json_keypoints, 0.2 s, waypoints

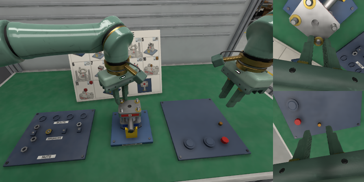R 469 -295 142, 0 0 -100, 100 8 0, 30. L 495 52 118, 0 0 -100, -58 82 0, 19. Base. Camera 184 0 432, 75 0 -67, 0 -100 0
{"right": {"points": [468.9, -295.2, 261.7, 443.9, -297.1, 141.7, 493.6, -293.1, 141.7]}, "left": {"points": [494.8, 52.4, 237.6, 483.4, 68.4, 117.6, 505.9, 36.4, 117.5]}, "base": [0.0, 0.0, 0.000]}

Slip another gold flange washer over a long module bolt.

{"right": {"points": [468.9, -295.2, 261.7, 443.9, -297.1, 141.7, 493.6, -293.0, 141.7]}, "left": {"points": [494.6, 52.1, 234.2, 485.1, 65.8, 114.2, 504.2, 38.8, 114.2]}, "base": [-0.1, 0.0, 0.000]}
